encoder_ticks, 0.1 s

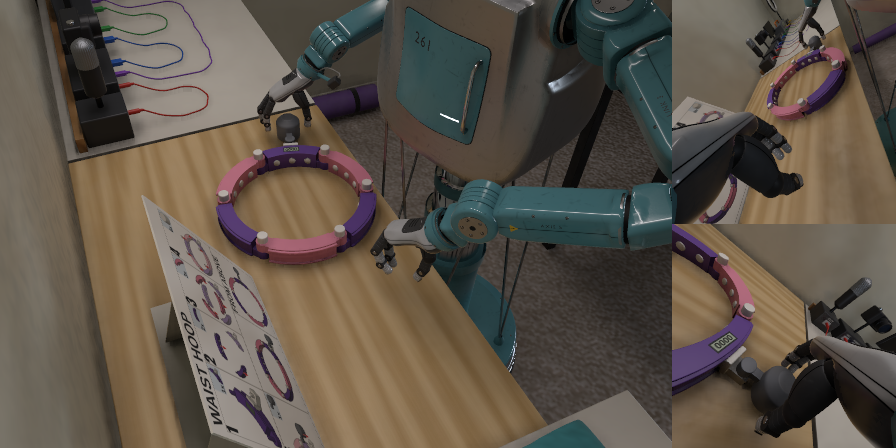R joints -49 17 15 134 -2 -52 43, 206 -379 41, 0 1 -100, 85 -53 0, 79, tips 15 0 125, 21 93 125, 4 93 125. L joints 67 64 -96 123 65 -34 -7, 350 175 118, 0 0 -100, -37 93 0, 33, tips 15 -23 124, 22 -71 126, 4 -71 126. Torso joints 354. Base. Camera 868 636 897, -44 -56 -70, -78 62 0
1492,2237,2220,3571,2030,1460,2537,79,15,0,125,21,93,125,4,93,125,2810,2777,954,3445,2792,1658,1972,33,15,-23,124,22,-71,126,4,-71,126,354,0,0,2048

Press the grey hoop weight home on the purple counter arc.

1430,2291,2289,3593,2113,1483,2534,96,15,-12,123,21,105,124,4,106,125,2810,2777,954,3445,2792,1658,1973,58,15,-8,124,22,-86,126,4,-86,126,354,0,0,2048
